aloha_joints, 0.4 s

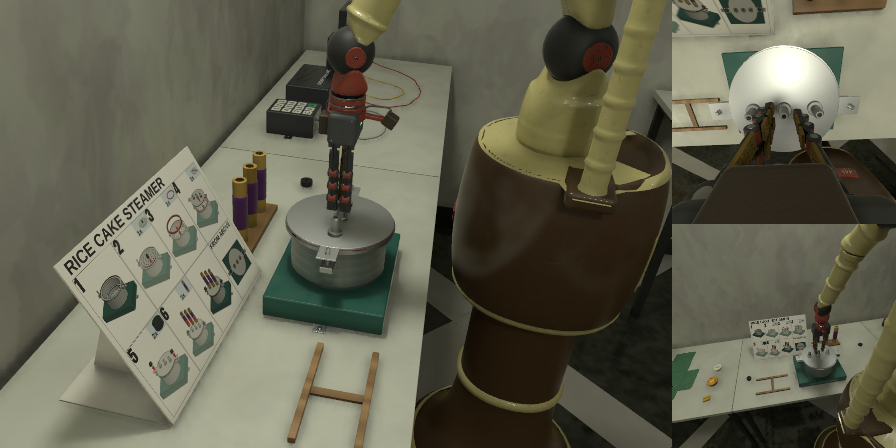R joints -28 7 37 111 0 25 22, 408 203 200, -1 0 -100, 11 -99 0, 31. Torso joints 335. Base. Camera 141 1211 760, 22 -83 -51, -95 -30 6
[-0.490, 0.128, 0.648, 1.937, 0.003, 0.430, 0.382, 0.23, 0.335, 0.000, 0.000, 0.000]

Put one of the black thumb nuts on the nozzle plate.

[-0.404, 0.061, 0.595, 1.956, 0.002, 0.533, 0.295, 0.38, 0.335, 0.000, 0.000, 0.000]
